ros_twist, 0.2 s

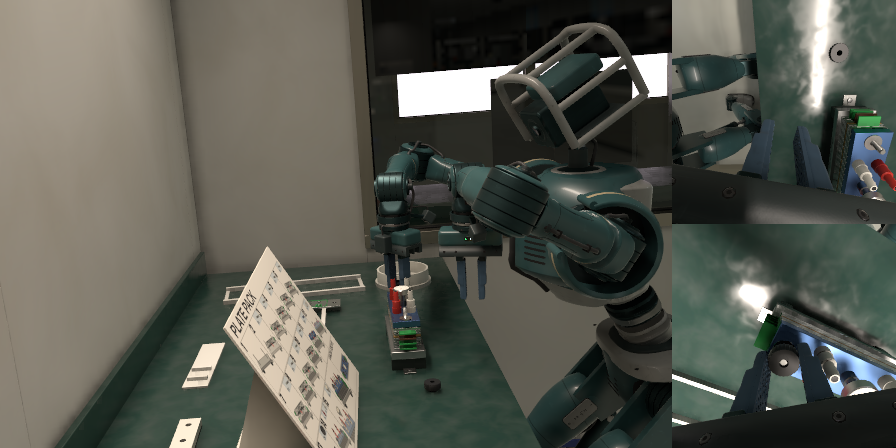R 386 -79 898, 0 0 -100, -63 78 0, 29. L 261 124 936, 0 0 -100, 97 -23 0, 22. Base. Camera 461 1409 1365, 3 -98 -21, -100 -1 -8

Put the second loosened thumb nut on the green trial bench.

right_twist: {linear: {x: 0.000, y: 0.001, z: 0.012}, angular: {x: 0.00, y: 0.00, z: 1.37}}
right_gripper: {position: 0.000}
left_twist: {linear: {x: 0.000, y: 0.000, z: 0.000}, angular: {x: 0.00, y: 0.00, z: 0.00}}
left_gripper: {position: 0.022}
cmd_vel: {linear: {x: 0.000, y: 0.000}, angular: {z: 0.00}}
